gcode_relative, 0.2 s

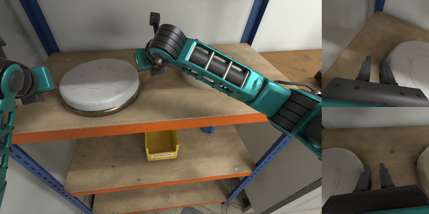R 596 -16 55, 74 21 -64, 27 -96 0, 24. L 516 269 55, 74 21 -64, 27 -96 0, 24. Camera 121 -9 333, 71 -8 -70, -11 -99 0

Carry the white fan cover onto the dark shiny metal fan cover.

T1 G91 G1 X1.8 Y-22.2 Z28.7 A0.0 B0.1 C-1.7 S23.8
T2 G91 G1 X5.1 Y-10.8 Z28.5 A0.0 B0.0 C-1.3 S24.3
